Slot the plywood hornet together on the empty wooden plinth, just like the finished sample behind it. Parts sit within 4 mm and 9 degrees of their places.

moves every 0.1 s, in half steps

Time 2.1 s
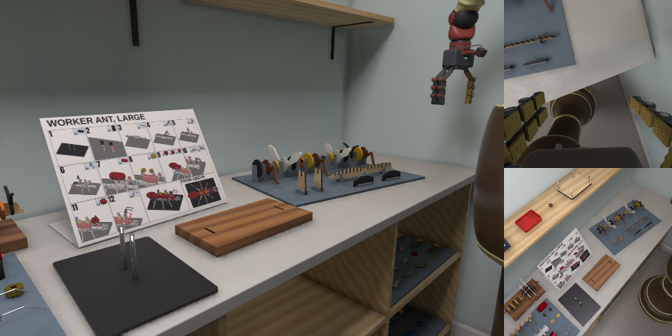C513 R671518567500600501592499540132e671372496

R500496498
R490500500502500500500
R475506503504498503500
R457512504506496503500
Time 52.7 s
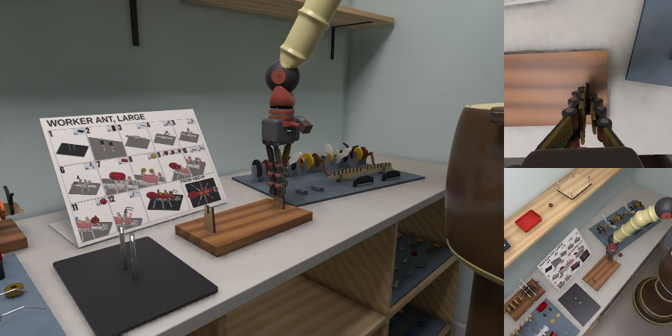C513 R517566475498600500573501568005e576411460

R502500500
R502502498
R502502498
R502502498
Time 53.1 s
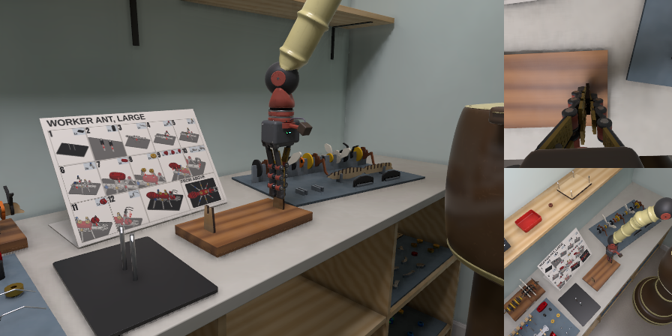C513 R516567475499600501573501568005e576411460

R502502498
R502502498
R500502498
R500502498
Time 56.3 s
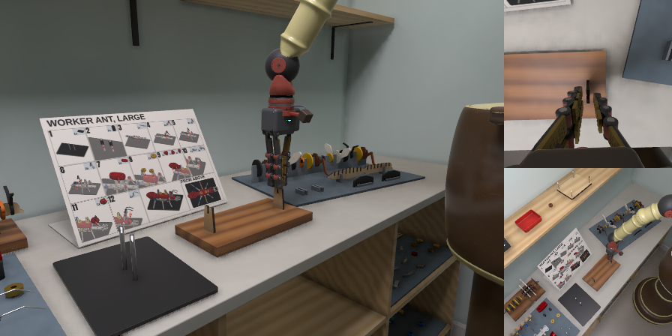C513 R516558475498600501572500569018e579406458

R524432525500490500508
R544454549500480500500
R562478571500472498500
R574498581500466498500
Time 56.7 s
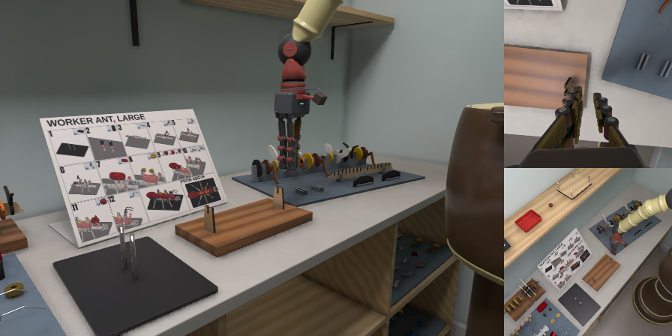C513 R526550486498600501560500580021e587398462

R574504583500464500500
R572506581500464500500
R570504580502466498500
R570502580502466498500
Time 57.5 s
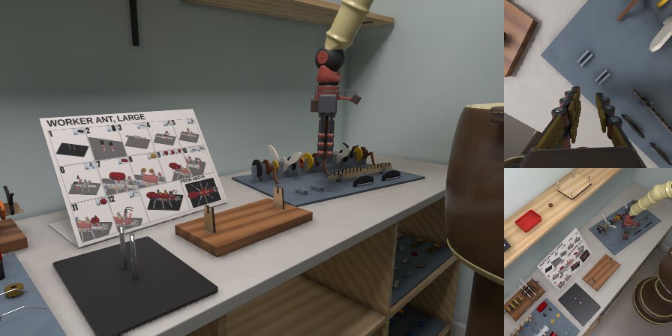C513 R556553520498600500514501599026e601397481

R568504572502464500500
R570504572502464500500
R573506577502466498500
R572508581502466498500
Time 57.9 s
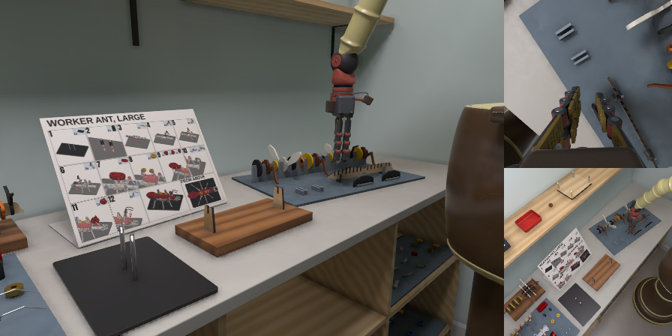C513 R570554536498600500488500599026e608398490

R570510584502466498500
R570506582502464498500
R570502580502464498500
R570498580502466498500
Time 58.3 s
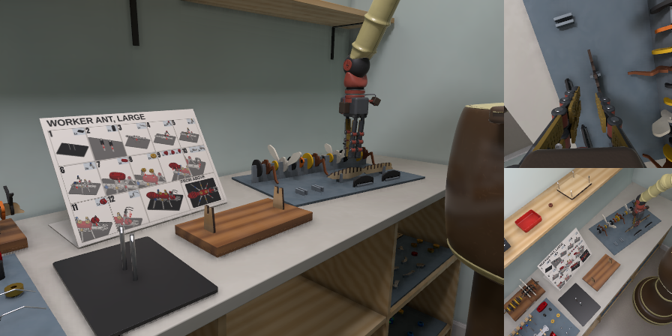C513 R584556553498600499464500593026e615401500

R571500576502468498500
R561510564502474500500
R546518547502480500500
R531522532502488498500
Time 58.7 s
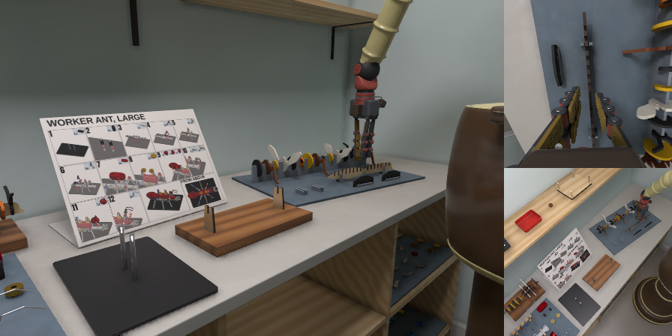C513 R595559566498600499448500585026e621405508

R521520520
R516518513502498498500
R511514506
R508510501
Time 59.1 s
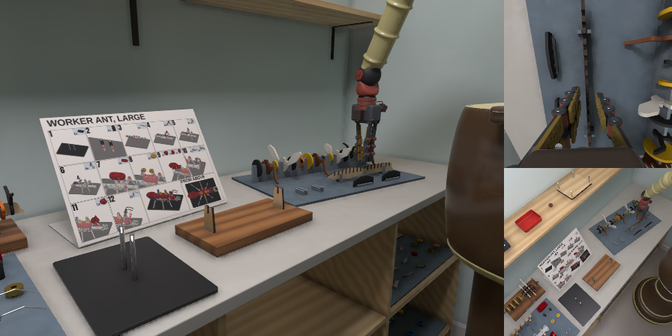C513 R598563568499600500447500585026e622409511

R506506501
hold
R504498501
hold
hold
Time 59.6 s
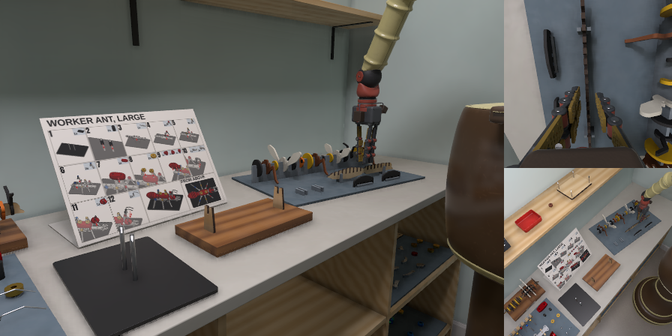C513 R598564568499600500447500585026e622410512

R503502496500500500490
R505508497
R507514497
R506518501500500502500
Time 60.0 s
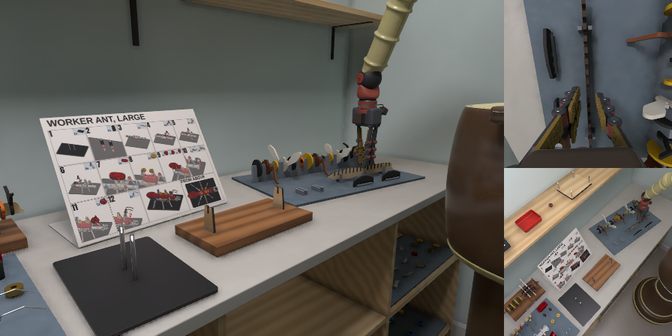C513 R599566568499600500447500585026e622411512

R504524499
R503526496
R503522496
R503518496
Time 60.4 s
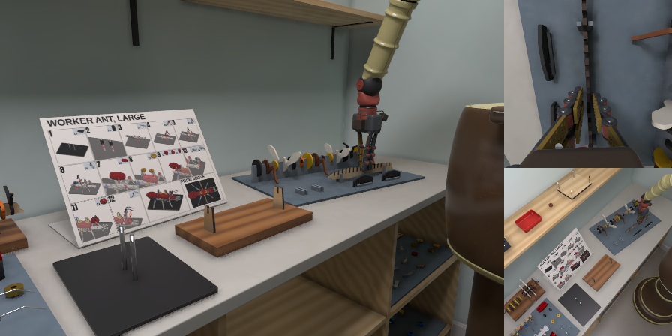C513 R599572568499600499447500585016e621415515

R502516498
R502514498
R502510500
hold
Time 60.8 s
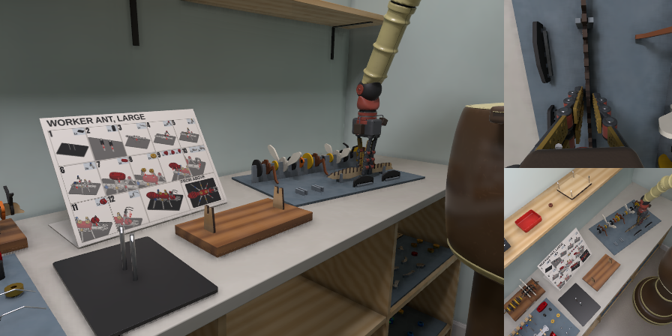C513 R599575568499600499447500585016e621417516

R502500498
hold
hold
hold
R502496500500500500484
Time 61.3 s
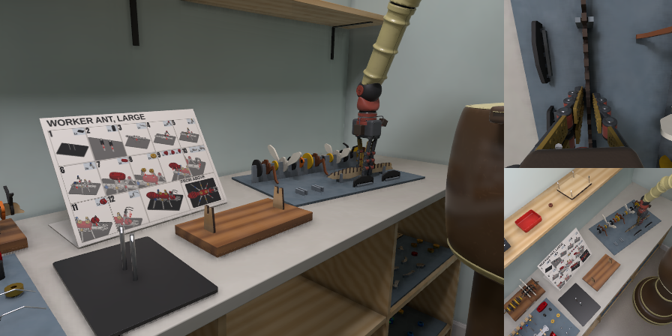C513 R599576568499600500447500585016e621418516

hold
hold
hold
hold
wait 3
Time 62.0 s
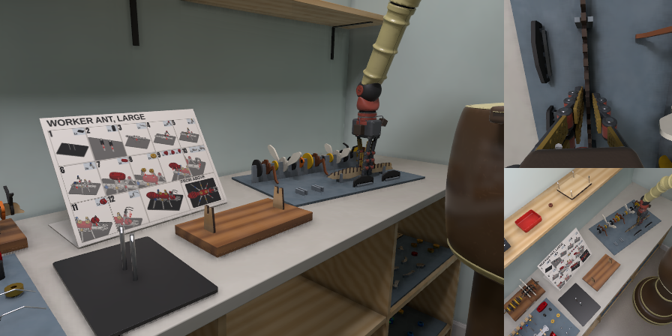C513 R599576568499600500447500585015e621418516

hold
hold
hold
hold
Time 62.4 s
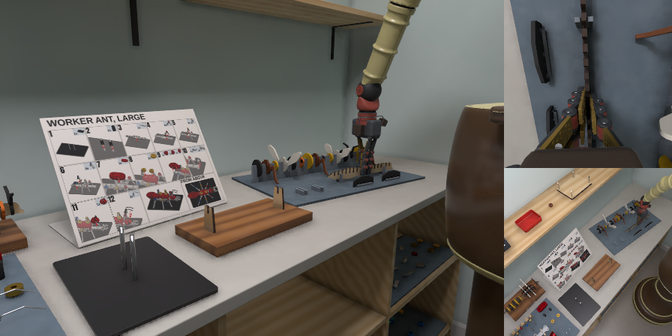C513 R599576568499600500447500585005e621418516

hold
hold
hold
hold
R502486498
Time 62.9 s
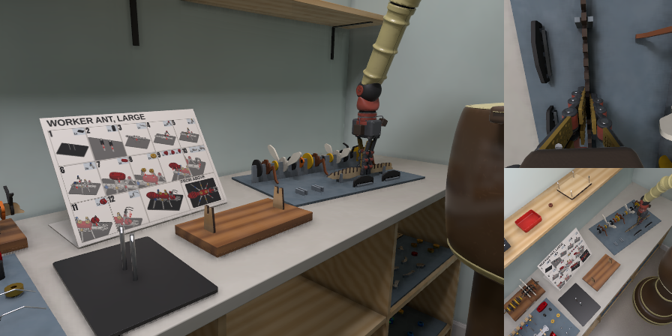C513 R599576568499600500447500585005e621418516

R502474498
R502458498
R503450496
R500442498
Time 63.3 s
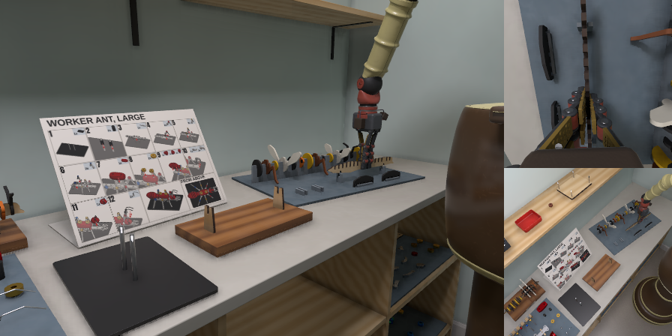C513 R599569568499600500447499585005e622412513

R499442496
R492442490
R481448482500498500500
R468460465
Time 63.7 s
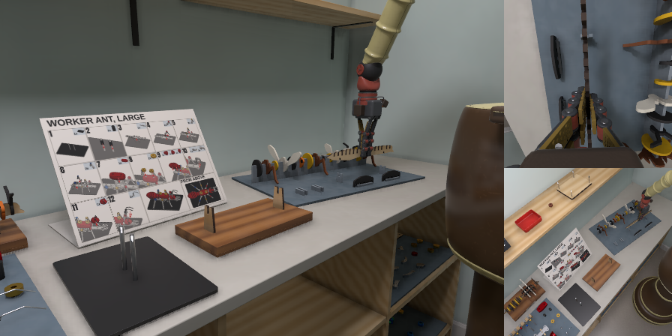C513 R597558566499600500446499584005e622404508

R457472449498496500500
R445486435
R439496425500496502500
R437500421500496502500
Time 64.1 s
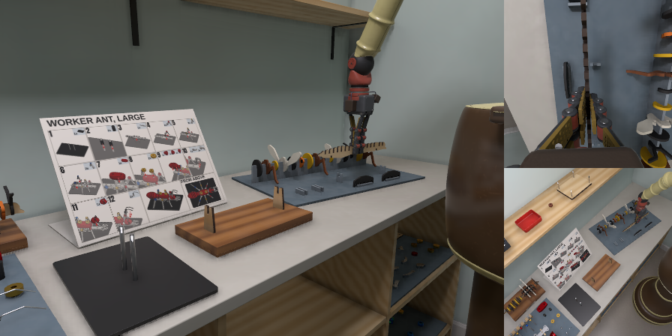C513 R586555554499600500444499583005e617400500

R439498422
R437498425498496502500
R433498424
R431496424498496502500
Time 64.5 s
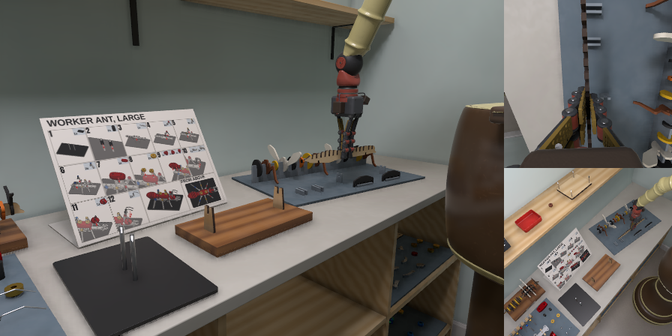C513 R572555538499600500442500582005e609399492

R433494422500496502500
R435494425500496502500
R434494429500496502500
R434496429498496502500
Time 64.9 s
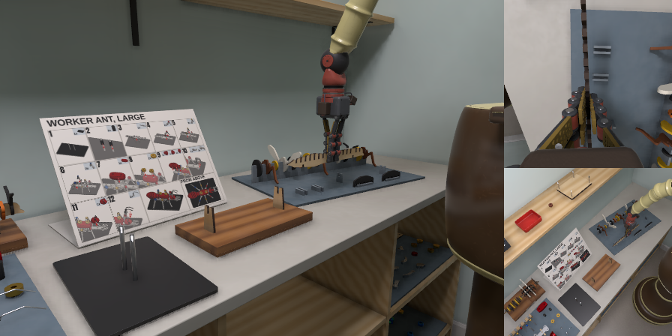C513 R558554523499600500440499580005e601398484

R434496427498496502500
R435494425
R435492425500496502500
R433494424
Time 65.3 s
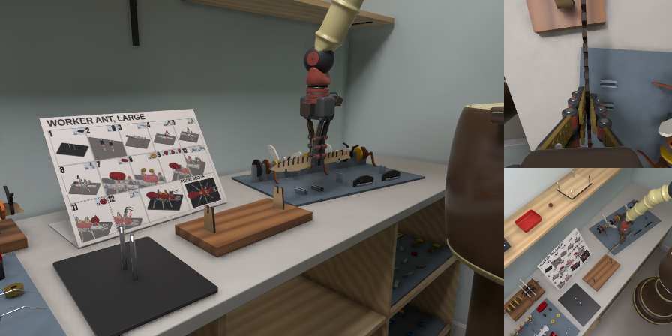C513 R543554507499600500438499578005e594398475

R429496424498496502500
R429498424498496502500
R431498424498496502500
R433498424500496502500
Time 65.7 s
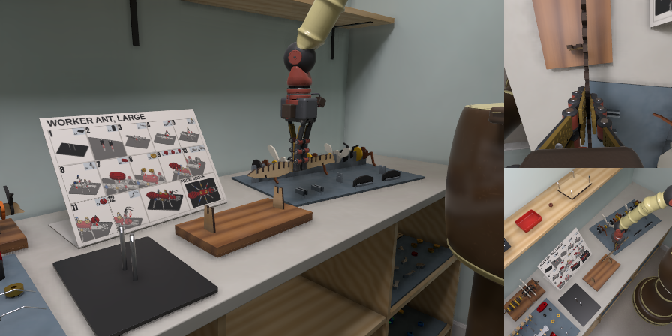C513 R529554492499600500436500577005e586400467

R435496425
R435496425498496502500
R433494424498496502500
R435494425498496502500
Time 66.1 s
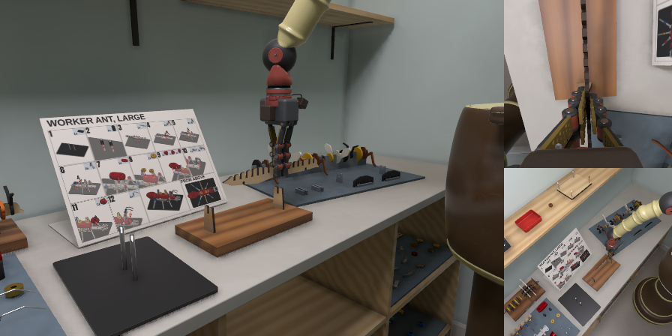C513 R514554476499600500434500575005e578403458

R437492425500496502500
R443494434
R451498444500498502500
R467504461
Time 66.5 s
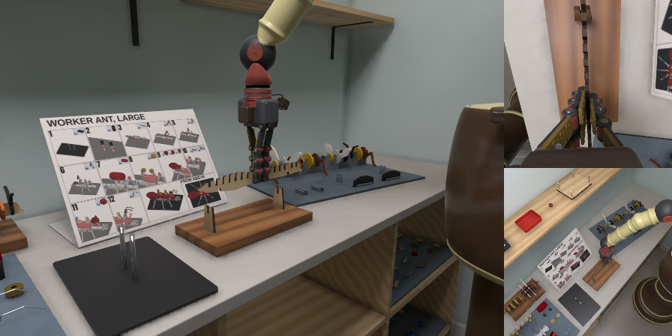C513 R502554462499600500432499574005e572407451

R480508474
R490510486
R492508490
R495508493500498500500
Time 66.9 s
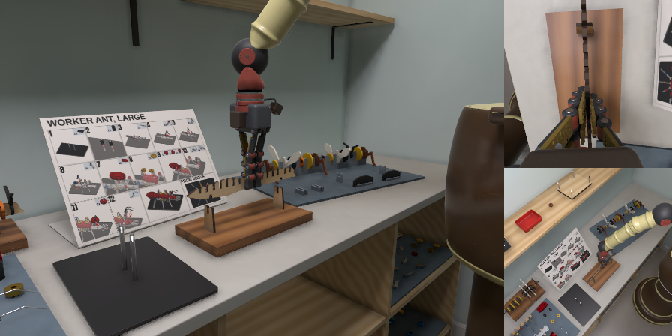C513 R498557459499600499432500574005e570410449

R497508493
R499504496
R500502498
R502500498
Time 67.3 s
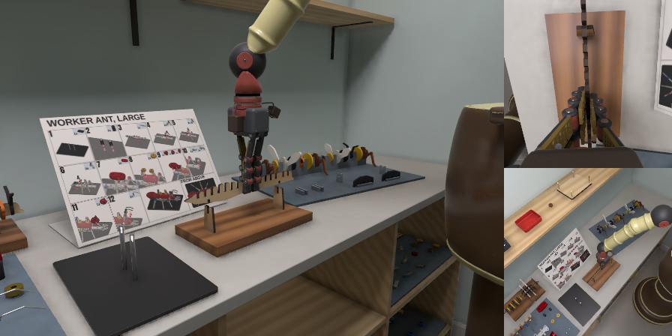C513 R497558458499600500432500573005e569411449

hold
hold
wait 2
R504498501
R504500501
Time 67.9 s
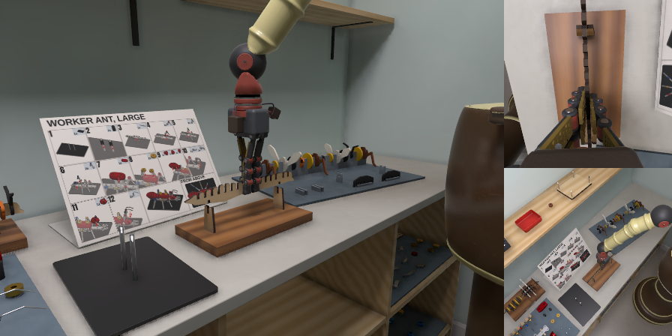C513 R498559458499600500432500573005e568412449

R504502501
hold
R502500498
R502500498
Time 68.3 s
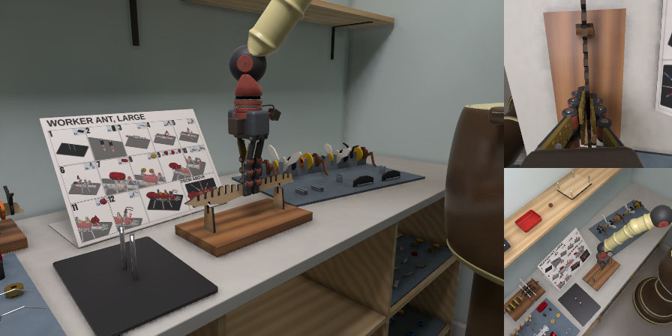C513 R498560458499600499432500573005e568412449

R502502500
R504502501
R504502501
R504502501
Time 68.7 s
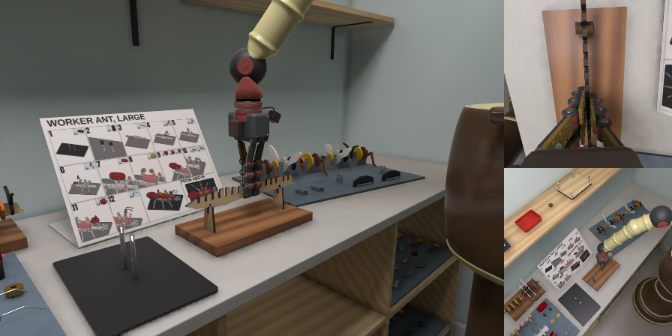C513 R498561458499600499432500573005e568413449

R502502500
R502502498
R502500498
R502500498
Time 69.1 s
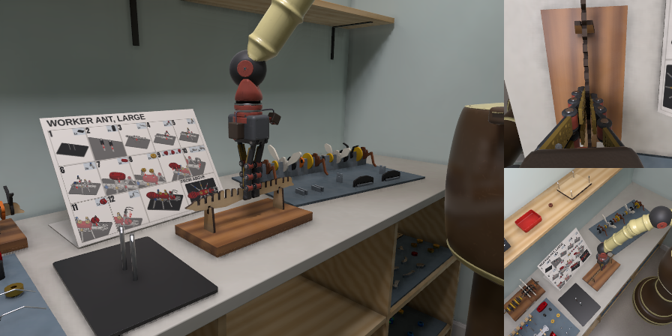C513 R498562458499600500432500573005e567414449

R502502498
R504502499
R504502499
R502502498
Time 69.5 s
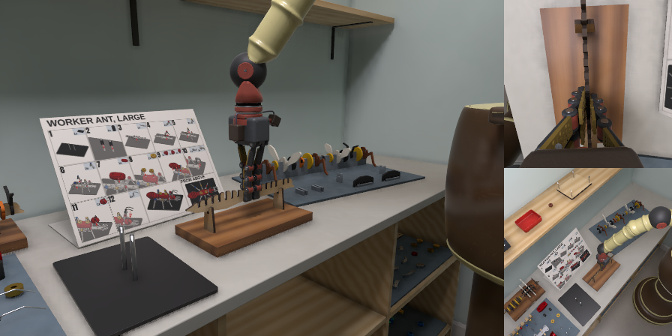C513 R498564458499600499432500573005e567415449

R502502498
R502502498
R502502498
R502502498
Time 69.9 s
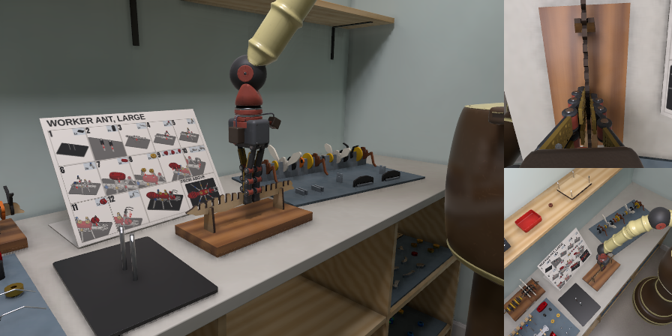C513 R498565458499600499432500573005e566416449

R502500498
R502502498
R502502498
R504502501
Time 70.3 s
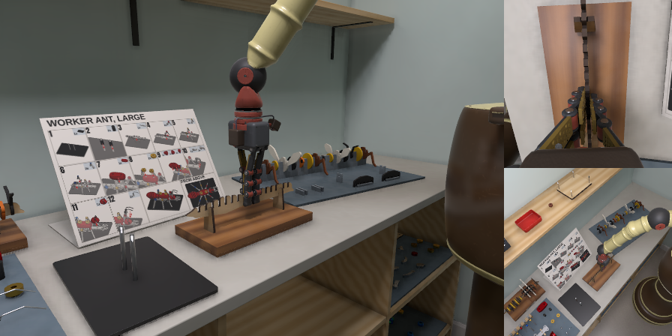C513 R498566458499600500432500573005e566417449

R504502501
R504504499
R502504498
R502502498
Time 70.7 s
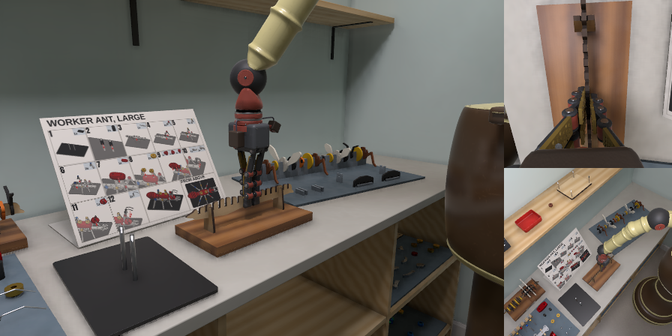C513 R498567458499600499432499573005e566417449

hold
R504504499
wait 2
R504502499500500500516
hold
R504500501
